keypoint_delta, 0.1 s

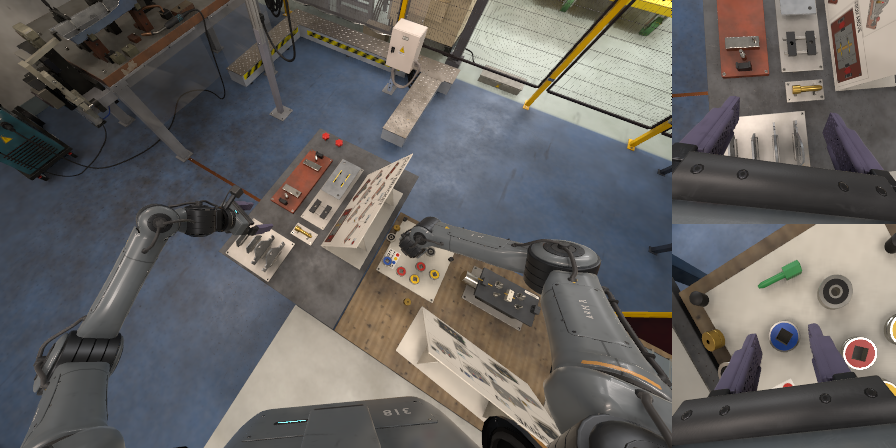R 316 886 255, 33 91 27, 63 0 -78, 53. L -256 681 290, 38 83 40, 69 3 -72, 94. Camera 930, 0 93 36, 100 0 0

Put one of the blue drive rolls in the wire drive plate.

R501503501500500500500500500
